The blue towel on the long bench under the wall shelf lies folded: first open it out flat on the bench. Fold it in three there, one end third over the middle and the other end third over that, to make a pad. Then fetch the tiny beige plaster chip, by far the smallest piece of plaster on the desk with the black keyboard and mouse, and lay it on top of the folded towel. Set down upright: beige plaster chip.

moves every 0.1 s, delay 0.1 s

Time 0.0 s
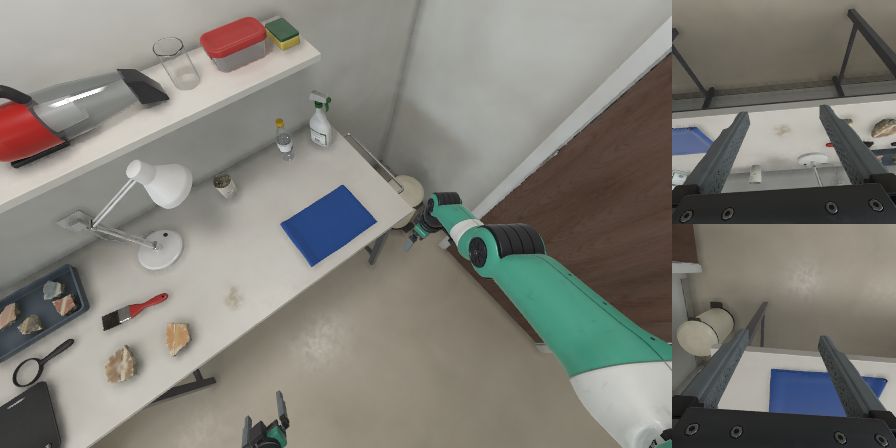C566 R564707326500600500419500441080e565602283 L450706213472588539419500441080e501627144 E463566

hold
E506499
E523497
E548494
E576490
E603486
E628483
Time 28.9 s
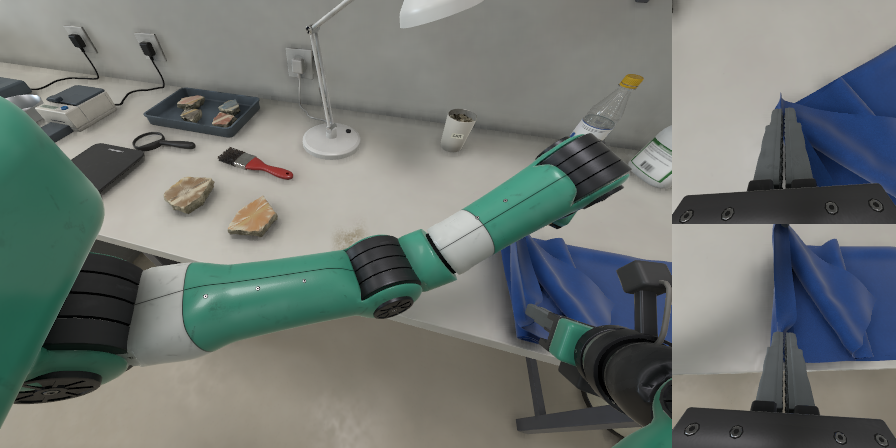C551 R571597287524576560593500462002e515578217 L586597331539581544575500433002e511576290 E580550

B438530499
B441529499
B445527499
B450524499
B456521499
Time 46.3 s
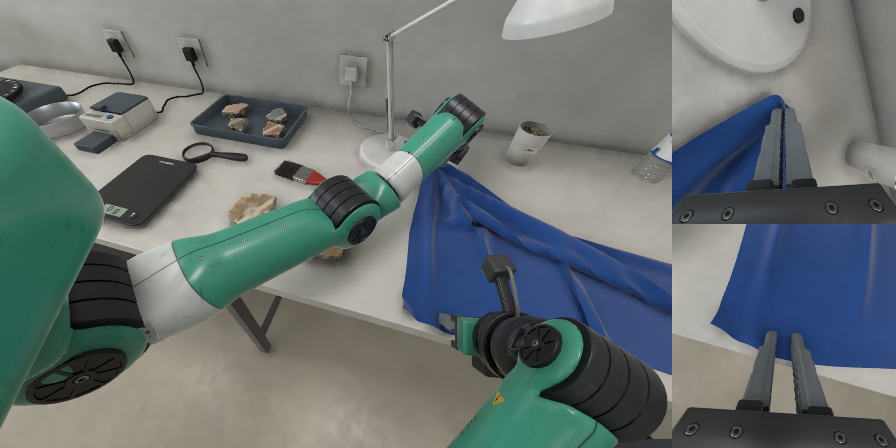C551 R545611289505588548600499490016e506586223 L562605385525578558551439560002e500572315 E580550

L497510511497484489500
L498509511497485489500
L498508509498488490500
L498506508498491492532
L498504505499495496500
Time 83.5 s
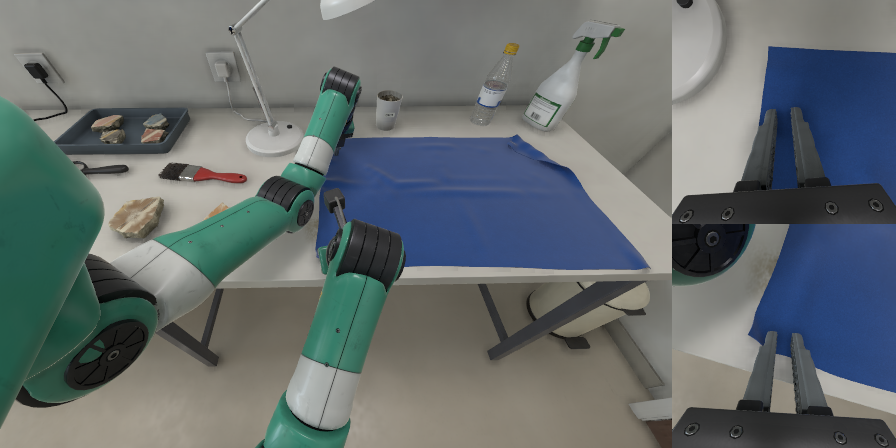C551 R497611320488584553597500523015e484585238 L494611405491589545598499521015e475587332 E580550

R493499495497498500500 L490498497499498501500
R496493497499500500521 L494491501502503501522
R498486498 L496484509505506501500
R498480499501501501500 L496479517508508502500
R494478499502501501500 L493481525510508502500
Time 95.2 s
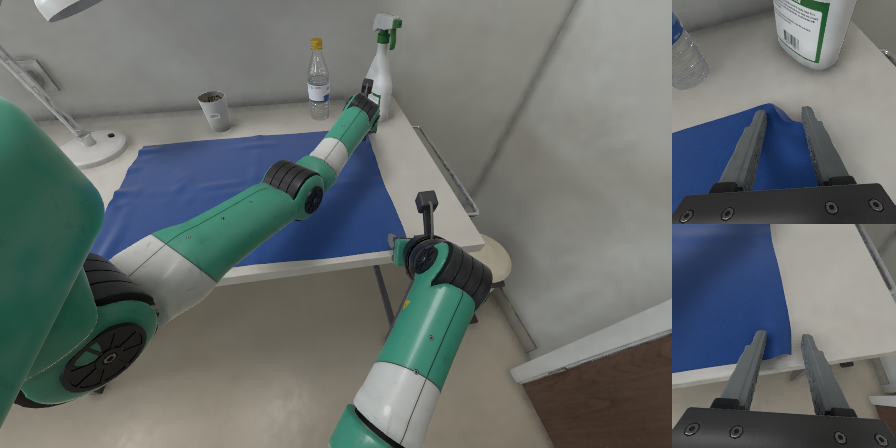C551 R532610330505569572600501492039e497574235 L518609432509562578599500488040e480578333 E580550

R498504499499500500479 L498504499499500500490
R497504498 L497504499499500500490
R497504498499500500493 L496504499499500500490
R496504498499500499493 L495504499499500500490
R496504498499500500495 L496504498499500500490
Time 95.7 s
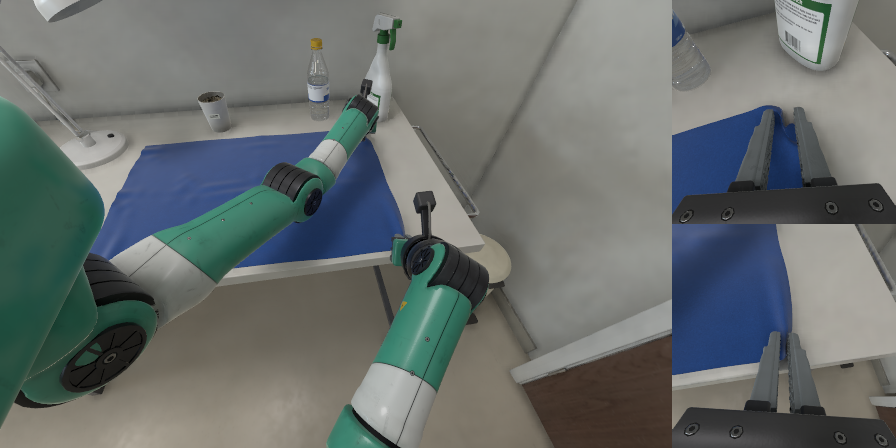C551 R532610330506569573600500492006e496576235 L517609432509561579599500488020e479580332 E580550

L496504498499500500491
L498504498499500500495
L498504499499500500495
L498504499499500500495
hold
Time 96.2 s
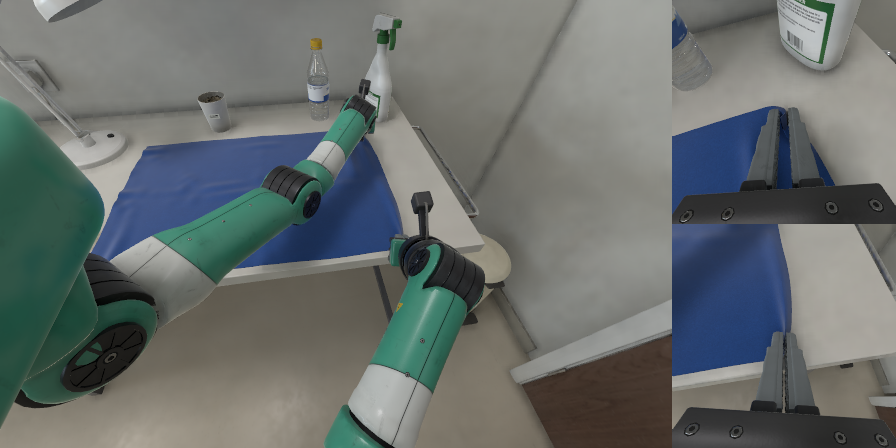C551 R531610330506569573600500492002e496577235 L516609432510561579599500488009e479581332 E580550

hold
hold
hold
L499505498499500500490
hold
hold
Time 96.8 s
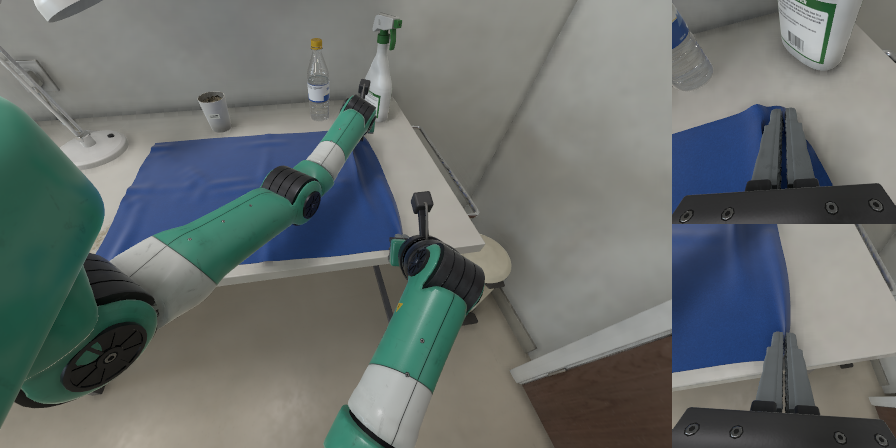C551 R531610330506568573600500492002e496577235 L516609432510561579599500488004e479581332 E580550

R496494498498499500500 L497495498498499500500
R493484497 L494485498497498500500
R487471497498497500500 L487472497496497500500
R479466497498496500500 L478466497495495501500
R467469496498494500500 L467469495495493500500
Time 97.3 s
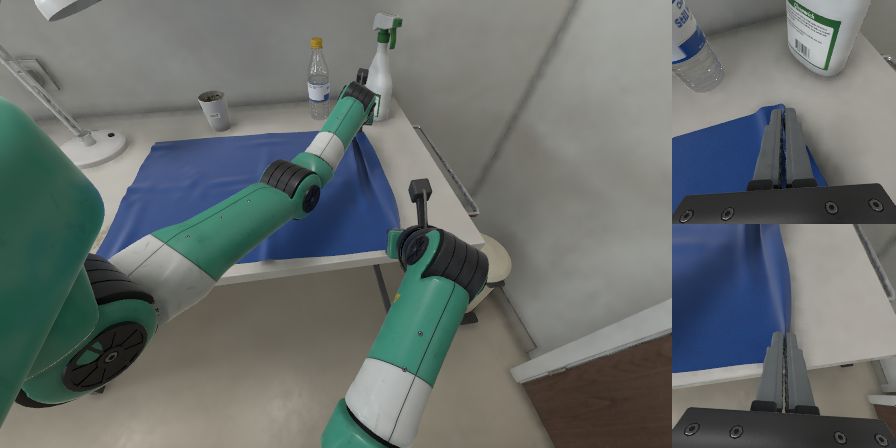C551 R528603330504570571600500494002e495576236 L513603431508564577600499490003e479578333 E580550

R458477494498493500500 L459478493495492500500
R456488493499492501500 L457488493496492500500
R462494494499493501500 L463494494496493501500
R476499496 L477498497
R490500498499498500500
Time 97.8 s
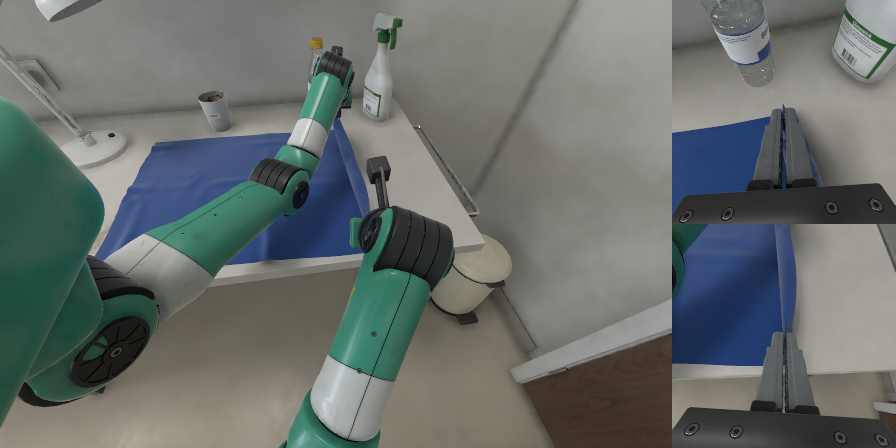C551 R511594327497571570600500504002e490580238 L496595429499569573600499502003e474579336 E580550

hold
R500500500
L500500500
hold
hold
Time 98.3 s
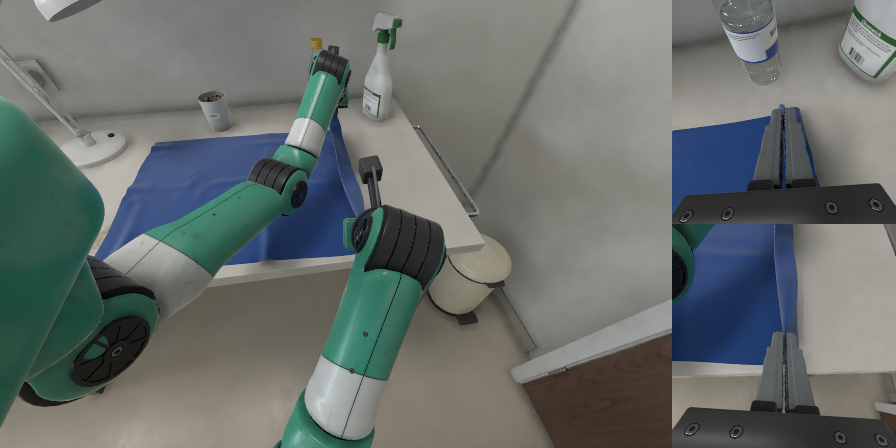C551 R509595327497572570600500505002e489581238 L495595429498569572600500502002e473580336 E580550

R500500501
hold
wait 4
B499500500
B493500500
B481501499
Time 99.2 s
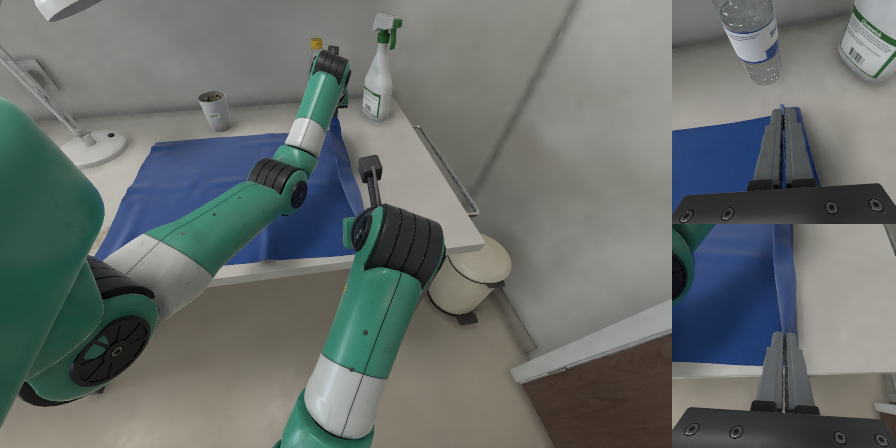C551 R509595327497572570600500505002e489580238 L495595429499569572600500502002e473580336 E580550

B466502499
B453502498
B444502498
B439503498
B437503498
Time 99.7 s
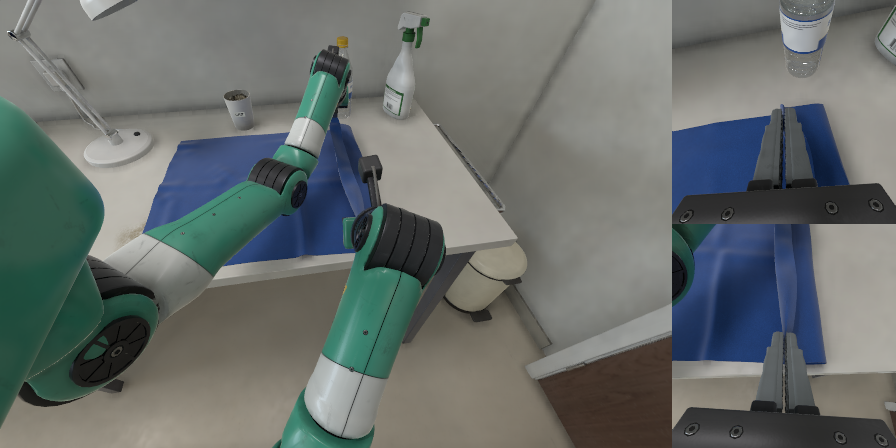C551 R509595327497572570600500505002e492580238 L495595429498569572600500502002e476580337 E580550

B439503498
B444502498
B453502498
B465502499
B478501499
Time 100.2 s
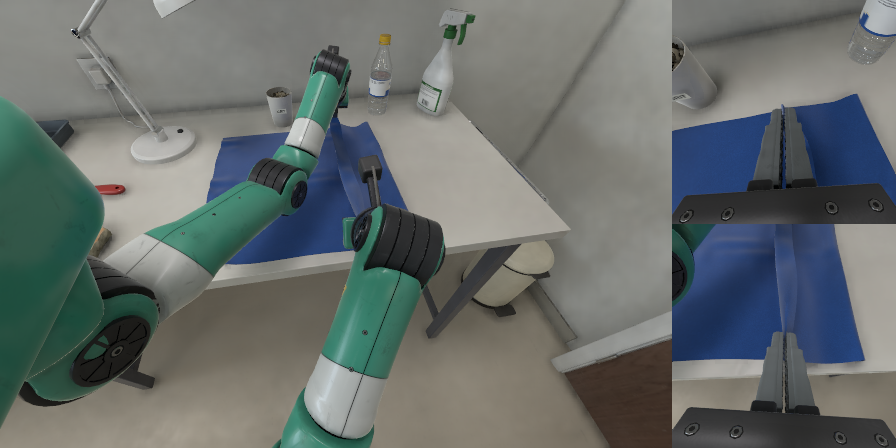C551 R509595327497572570600500505002e491580238 L495595429498569572600500502002e475580337 E580550

hold
hold
hold
hold
hold
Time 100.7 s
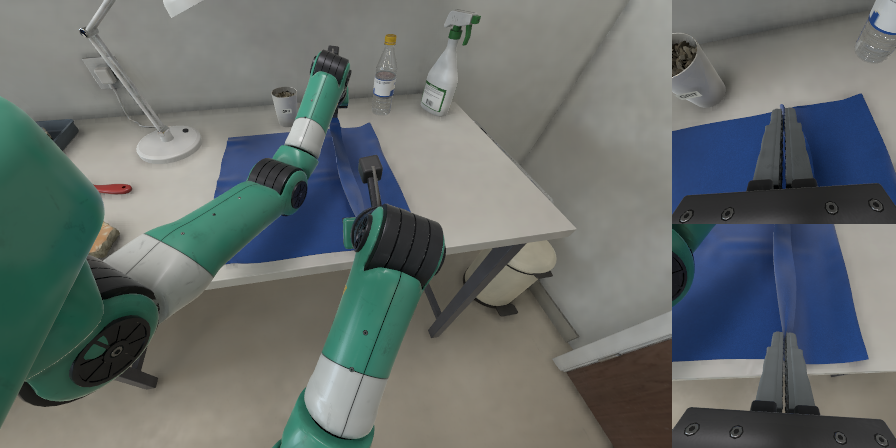C551 R509595327497572570600500505002e488580238 L495595429499569572600500502002e472580336 E580550

hold
hold
R499501501 L499501501
R494509503499498500500 L492509502499498500500
R487519505499497500500 L485518504499496500500
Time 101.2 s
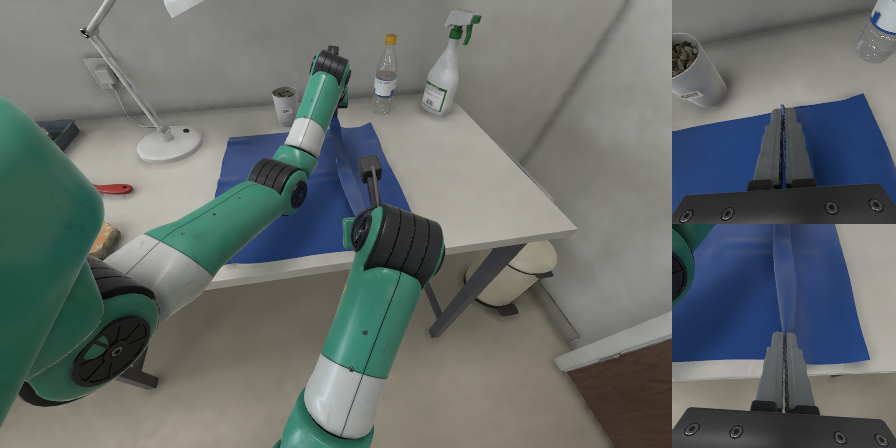C551 R509595328497572570600500505002e489580238 L495595429498569572600500502002e473580336 E580550

R480528504498495500500 L477527503498494500500
R477531502496494500500 L474530501497494500500
R479528500495494499500 L476528499495494500500
R483521499495495499518 L483521499495495500517
R490512499496496499500 L490512499496497500500
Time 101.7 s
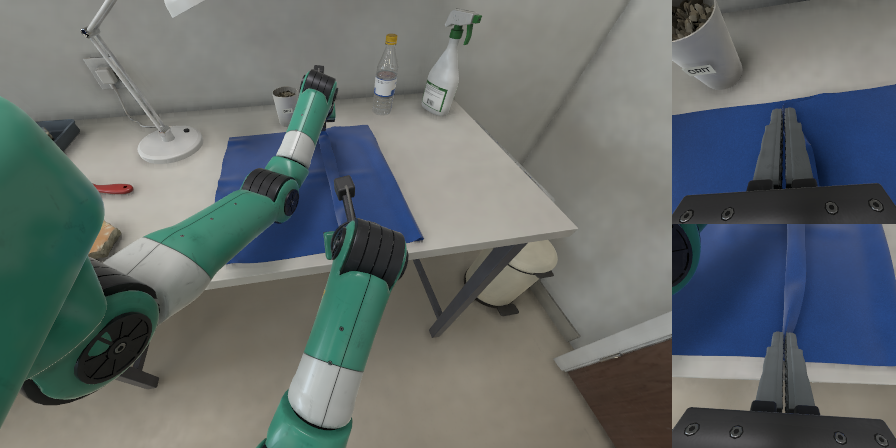C551 R500607329492575565599500513002e485585238 L485607430492573568599500511002e468585337 E580550

R494505499498498500500 L495505499
R497500499 L496501499
R496500499 L496500499
R493500498499499500500 L493500499499498499500
R490500498498497500500 L491500498498497499500
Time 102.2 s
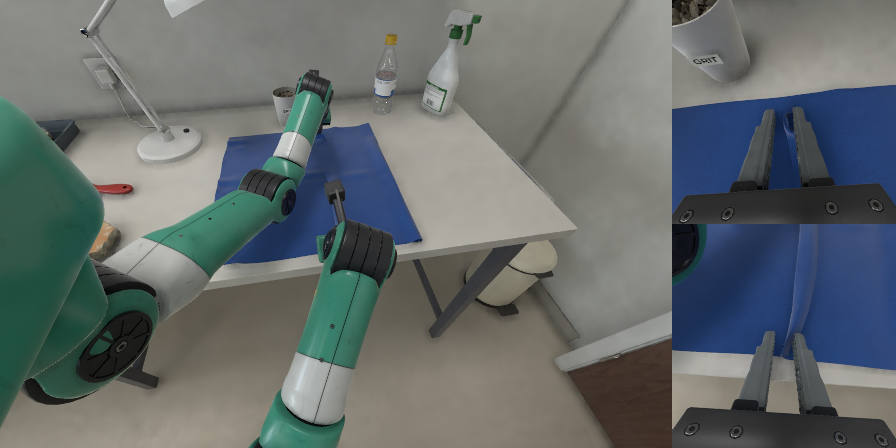C551 R497609328490577563599500515020e483585239 L482609429491575566599500513019e467586337 E580550

R488500498498496500500 L488499498498496499500
R487500498498496500500 L486499498498496500500
R485500498497496499500 L485500498497496500500
R485498498498496499517 L486499498498496500518
R489489498500498500500 L490490498500498500500
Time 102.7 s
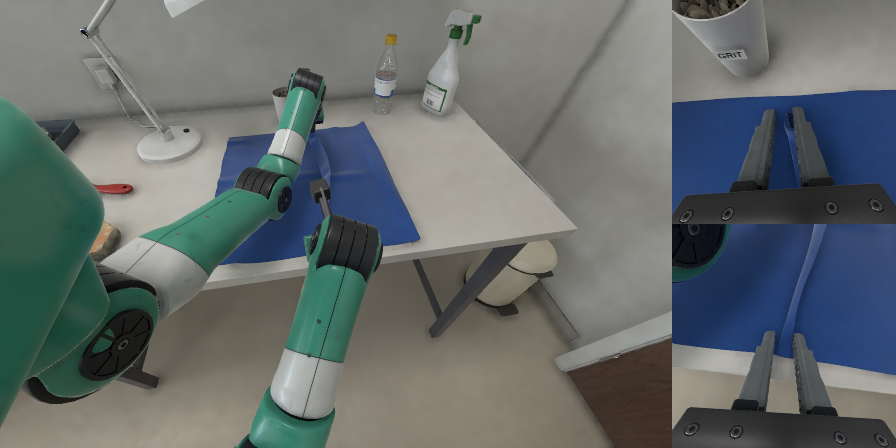C551 R491609327487579559598500521020e481585240 L476609428488577563598500519019e465585338 E580550

R496481499502500501500 L495480498502500501500
R507474501505504501500 L507474500504504501500
R518475504506506501500 L518475502506506501500
R524481506506507501500 L525482503505507501500
R524489505504506501500 L525490502504505501500
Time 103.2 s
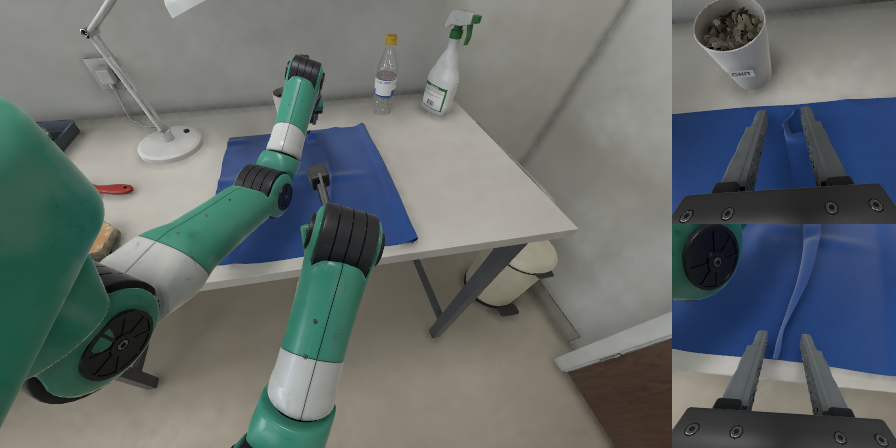C551 R493600328489576564598500517037e482584240 L478600428490573567599500515037e465584338 E580550

R516496503 L516496501502503500500
hold
hold
hold
hold
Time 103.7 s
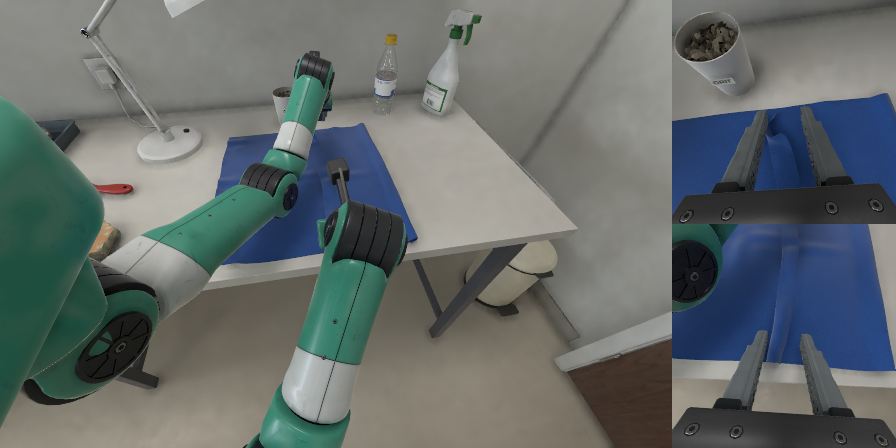C551 R499598329491574567599500513037e484581240 L483598428492572569599500511037e468583337 E580550

hold
B493500500
B481501500
R497500500 B467501500
B455501501
B445501501
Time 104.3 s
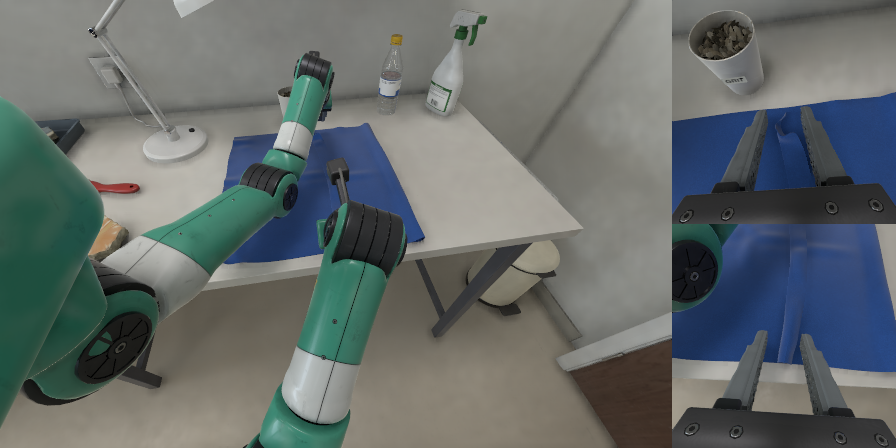C551 R499598329491574567599500513037e484582239 L483598428492572569599500511037e468583337 E580550

L499500500 B439501501
B436501501
B437501501
B440501500
B447500500
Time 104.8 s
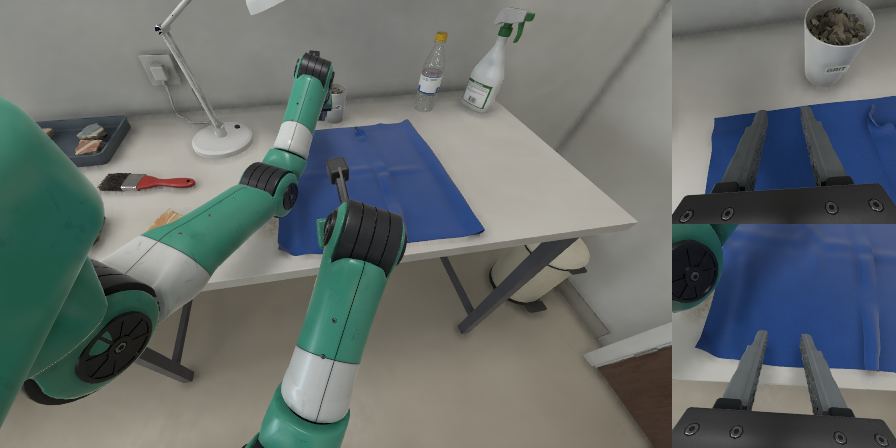C551 R498598329491574567599500513037e485581240 L483598429492572569599500511037e468582338 E580550

B456500501
B468500501
B481501500
hold
hold
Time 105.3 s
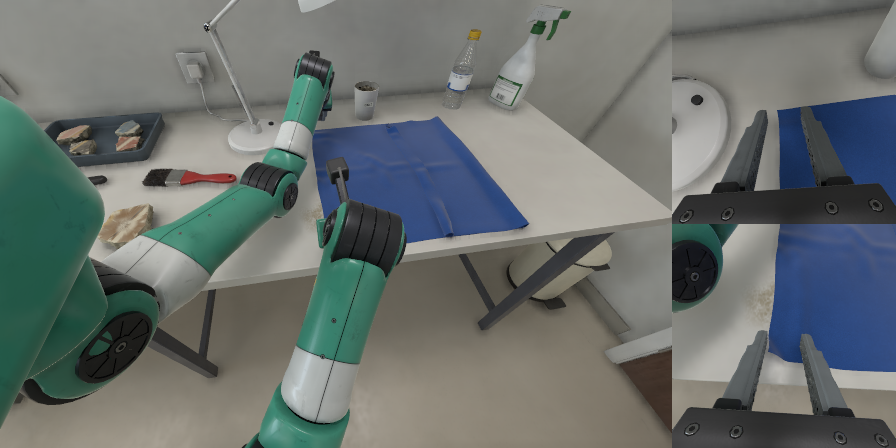C551 R498598329491574567599500513037e485581240 L483598429492572569599500511037e469582338 E580550

hold
hold
hold
hold
hold
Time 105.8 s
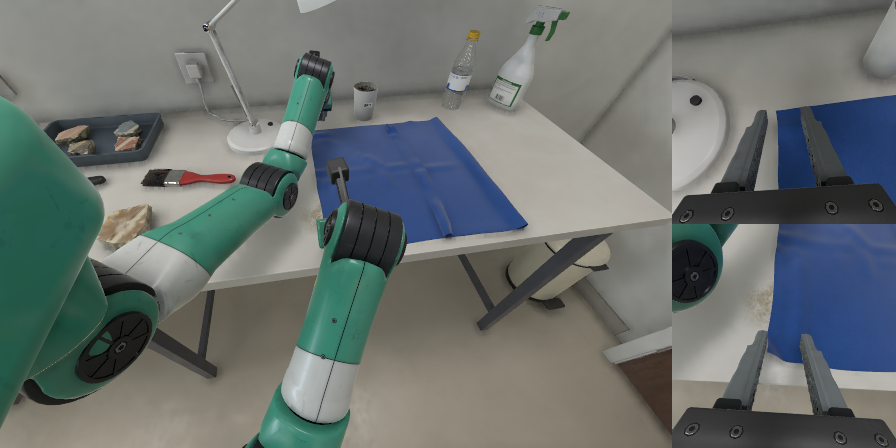C551 R498598329491574567599500513037e484581240 L483598429492572569599500511037e468583338 E580550

R495507500499499500500 L498507502
R490515499498498500500 L496516504499499500500
R488524499496496499500 L496525504497498500500
R492528499495496499500 L497528503496497500500
R496526500495496499500 L499525501496498499500
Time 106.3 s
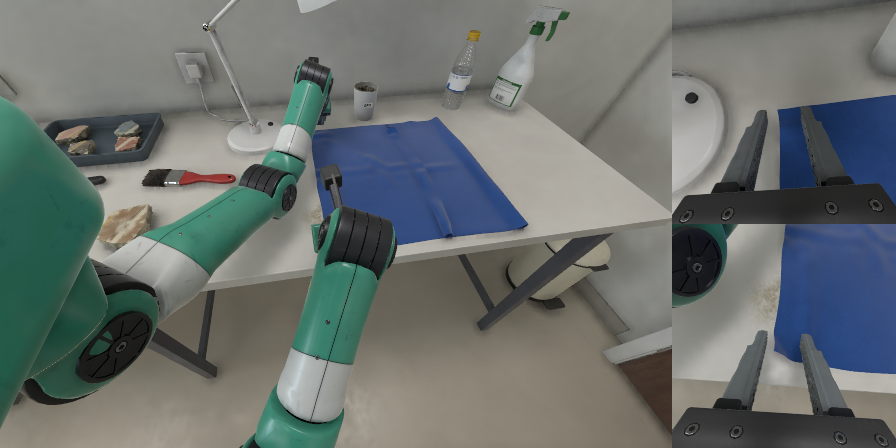C551 R496603329490576565599500516037e483583240 L482603430491573568599500513037e467583338 E580550

R499520500496498500500 L500518501497498499500
R499511500498499500500 L500510500
R500504500499500500489 L501504500499500500488
R501504499
R502504499499500500478 L502504499499500500478
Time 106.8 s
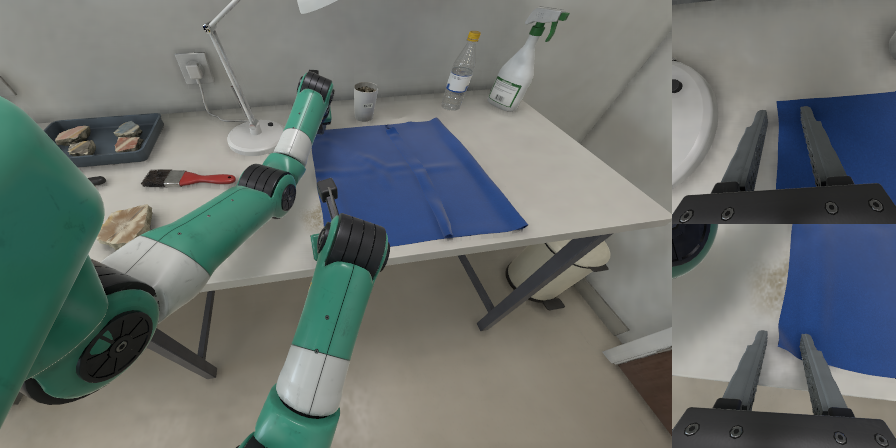C551 R495610329488579561598500519037e482584239 L482610430490575565599499515036e467583337 E580550

R502504499
R501504499499500500478 L502504498499500501492
R501504499 L502504498499500501493
R503504498 L503504498499500501495
R503504498499500501500
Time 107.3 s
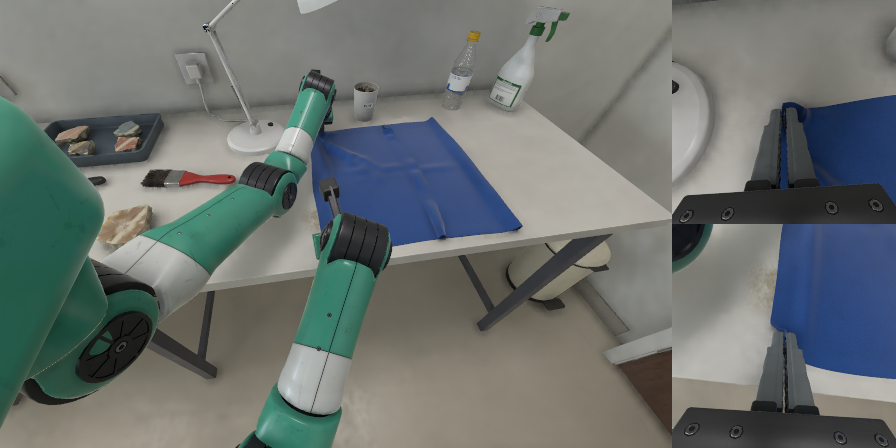C551 R496610329489579561598499519001e483583240 L483610431490575565599500515005e468582338 E580550

hold
hold
hold
hold
hold
R502494498500501500500 L502495499500501500500
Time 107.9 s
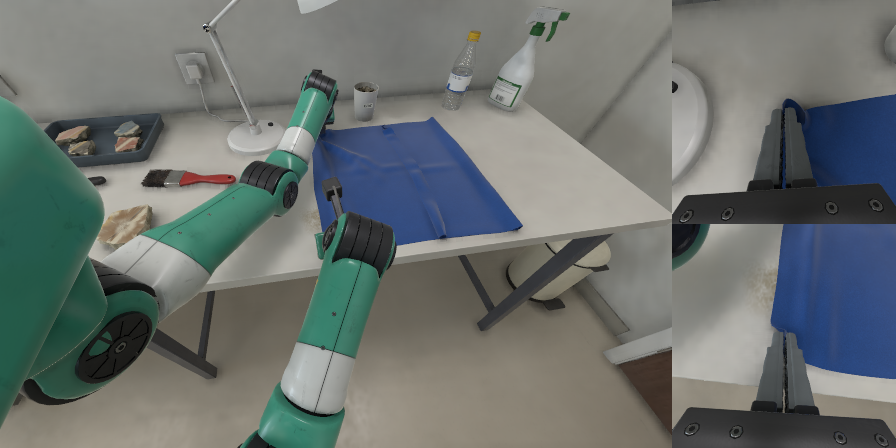C551 R496610330488579561598500520001e483582240 L484610431490575565599500515002e468582338 E580550

R505485498501503500500 L504485499501503500500
R512473500504505501500 L512472501504505500500
R521467503505507501500 L520466503505507500500
R532469505506508501500 L532469505506508500500
R539476505506509500500 L540477505506509501500
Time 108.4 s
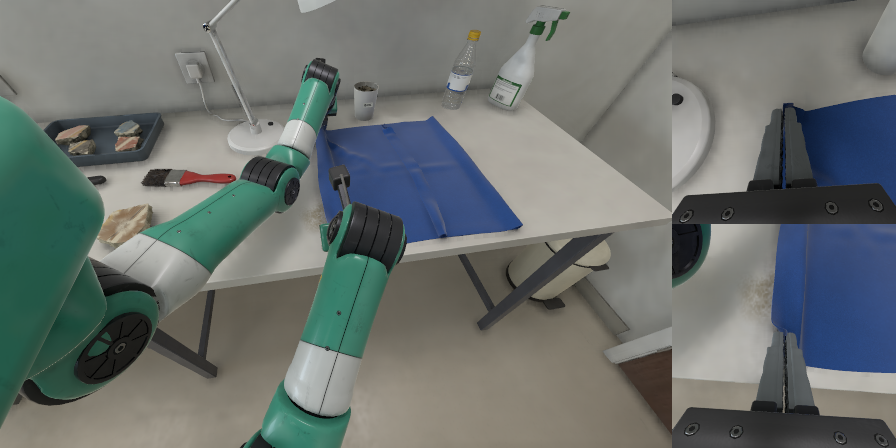C551 R500602330491576564599500514001e485579240 L487601431493573568599500510002e470579338 E580550

R540485504506509500500 L540486505506508500500
R534491504505508500500 L535492504505507500500
R522496503 L521496503
hold
hold
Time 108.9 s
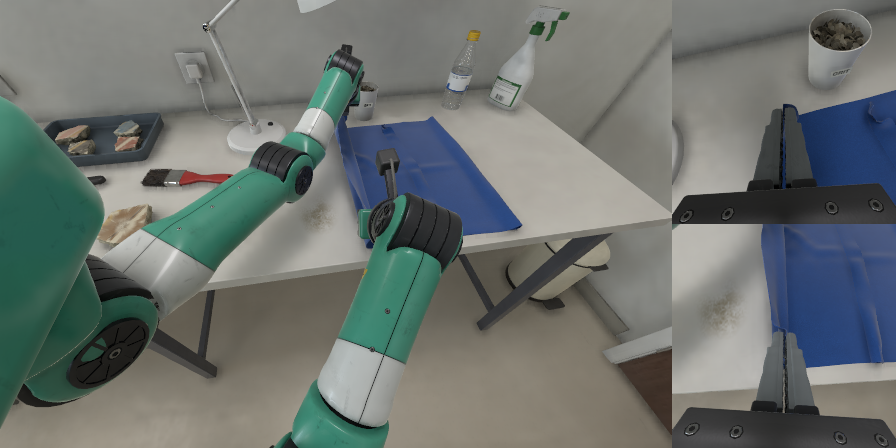C551 R516595332498571571600500502001e491573239 L503595433501567574600500499002e476571337 E580550

R499501500500501500500
L500500500500501500500
hold
R500500500
hold
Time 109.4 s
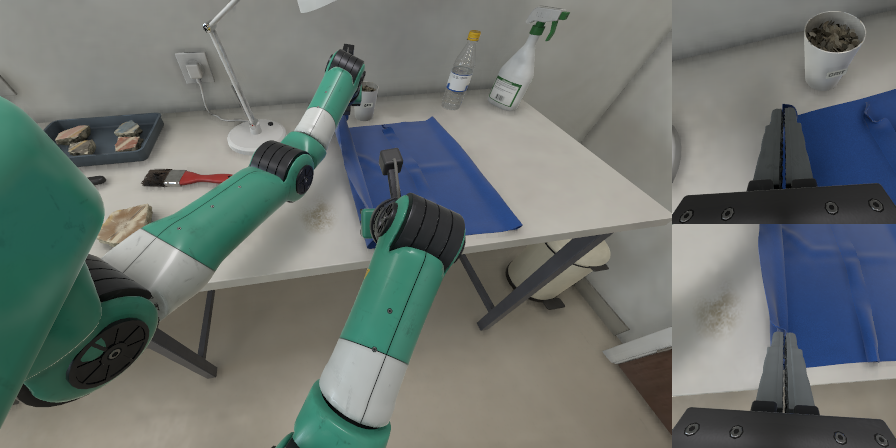C551 R516595332499571571600500501001e491573238 L504594433502567574600500498002e476571337 E580550

B501500500
B508499500
B520499500
B534499501
L504499501 B546499501
B555499501
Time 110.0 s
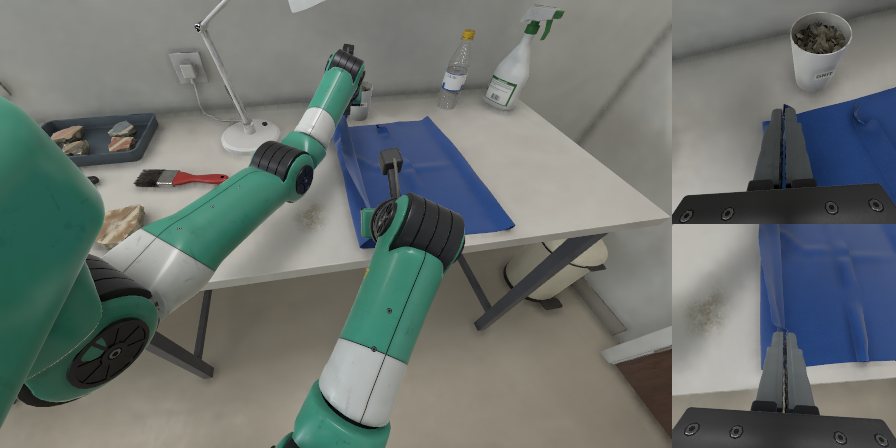C551 R516595332499571571600500501001e492573239 L504595433502567574600500498002e476571337 E580550

B561499501
B563499501
B561499501
B556499501
B547499500
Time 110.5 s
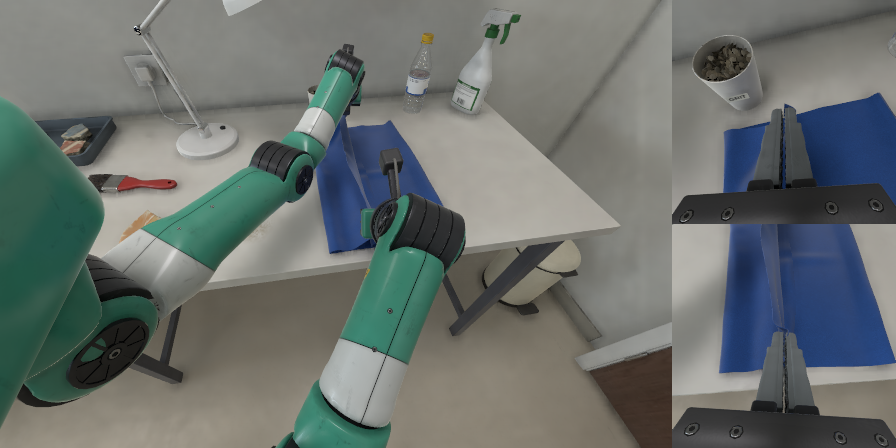C551 R517595332499571571600500501001e491573238 L504594433502567574600500498002e476571337 E580550

B535499500
B522499500
hold
hold
hold
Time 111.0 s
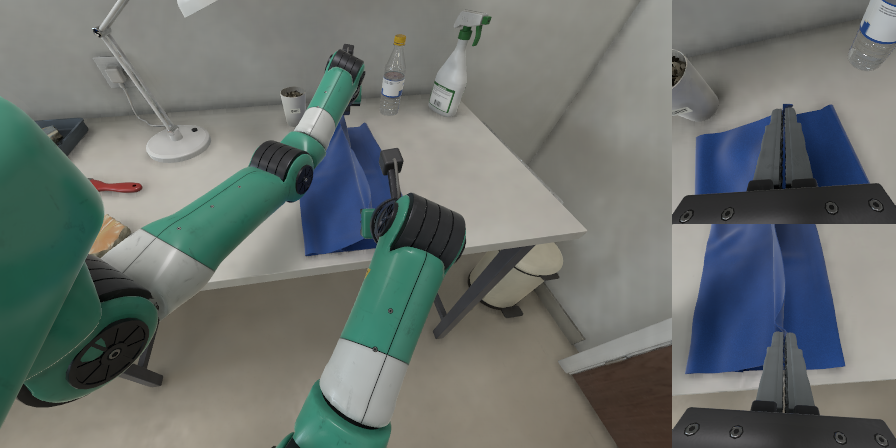C551 R517595332499571571600500501001e491573238 L504594433502567574600500498002e475571337 E580550

hold
hold
hold
hold
hold
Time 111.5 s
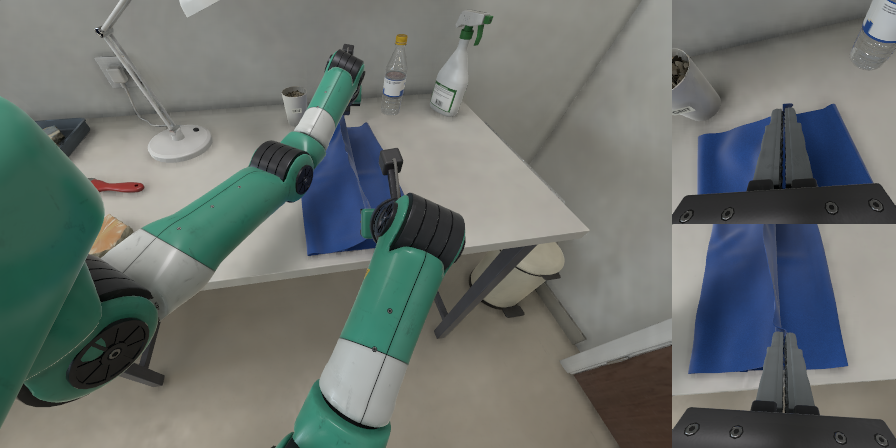C551 R516595332499571571600500501001e491573238 L504595433502567574600500498002e476571337 E580550

hold
hold
hold
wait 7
R510507500501502500500 L508507501502502500500
R521514501502504500500 L517515502505504500500
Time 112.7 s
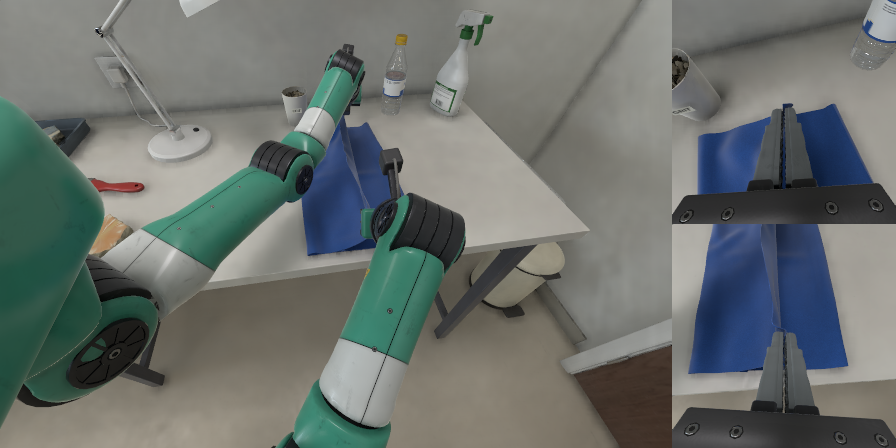C551 R516595332499571571600500501001e491573239 L504594433502567574600500498002e476571337 E580550

R531523502504506500500 L526525503507506500500
R533527502505506500500 L529529504509506499500
R528527503504506500500 L524527504508506499500
R520522503503504499518 L518521503506504499518
R512513502 L510512502
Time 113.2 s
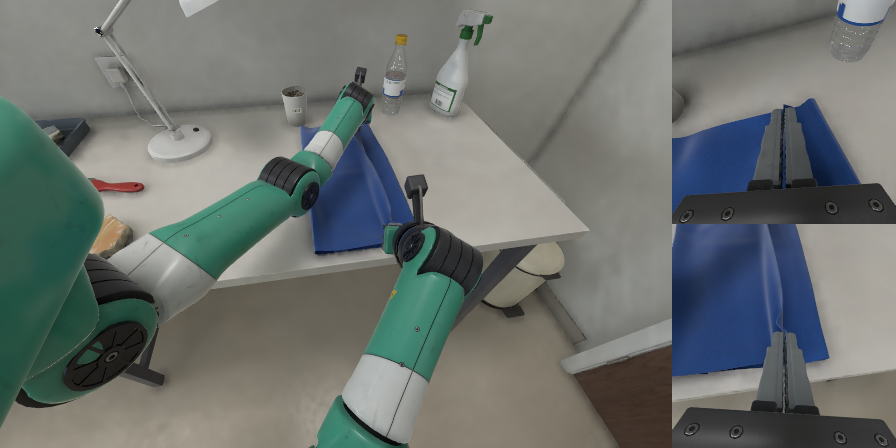C551 R528605332504567574600501494001e495575236 L514605434508559580600500490002e478578334 E580550

R506505501 L506504501
R503500501 L503500501501501500500
R503499501500501500500 L502499501
R505499501502502500500 L504499501502501500500
R508498501504502500500 L508498501504502499500
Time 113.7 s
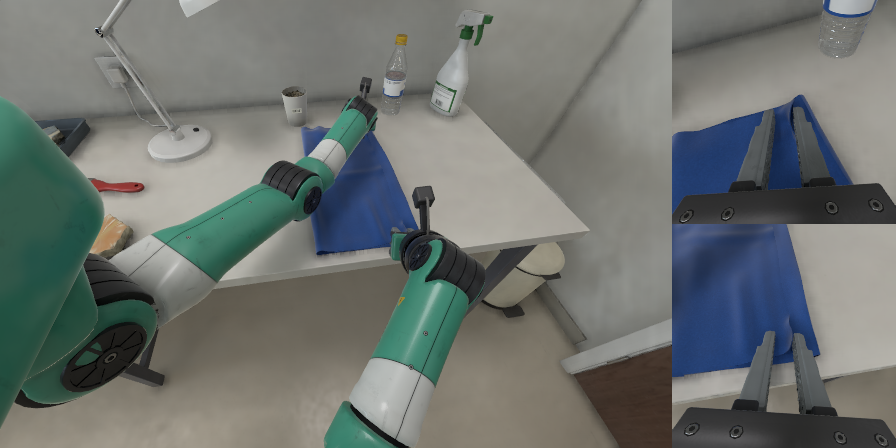C551 R532608333506566575600500492019e496573236 L517608435510557582599500488020e479579333 E580550

R510498501505503500500 L510498501505503499500
R511497502505503499500 L511498501505503499500
R511498502505503499500 L511497502506503499500
R511497502505503499500 L511497502506503499500
R511497501505503499500 L511497501506502499500
